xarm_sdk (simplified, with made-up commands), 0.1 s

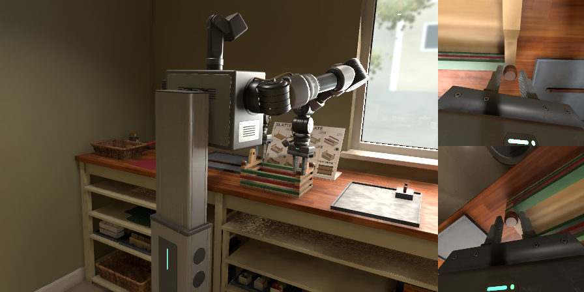R 426 -177 122, 0 0 -100, 16 99 0, 35. L 551 130 122, 0 0 -100, 1 100 0, 34. Base. Camera -904 -900 515, 73 66 -19, 68 -74 3
right.set_servo_cartesian([425.8, -176.8, 122.0, -180.0, -0.1, 170.9])
right.set_gripper_position(269)
left.set_servo_cartesian([551.2, 130.4, 122.1, -180.0, 0.1, 179.2])
left.set_gripper_position(267)
base.move(0.0, 0.0, 0.0)

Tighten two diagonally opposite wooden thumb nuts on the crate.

right.set_servo_cartesian([425.7, -177.1, 121.5, -180.0, -0.1, 170.8])
left.set_servo_cartesian([551.4, 130.2, 122.6, -180.0, 0.1, 179.0])
